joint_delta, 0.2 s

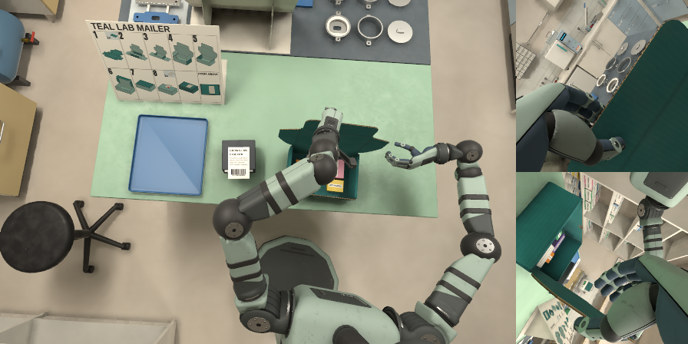R joints 96 34 62 48 -47 -84 -129, 597 -131 1044, 43 80 -41, -86 50 7, 40, tips 13 13 105, 17 66 105, 4 66 105, -11 67 103. L joints 131 26 75 86 65 3 -37, 608 103 1138, 22 -4 -98, -96 16 -22, 22, tips 13 -22 104, 18 -56 105, 4 -57 105, -11 -57 102. Torso joints 687. Base. Camera 284 270 1964, 18 2 -98, 18 -98 1

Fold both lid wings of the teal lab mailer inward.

R500501500501500500500501t500500500i500500500m500500500r500500500 L478512489532479530514501t500501500i500500500m500501500r500500500 B500500500
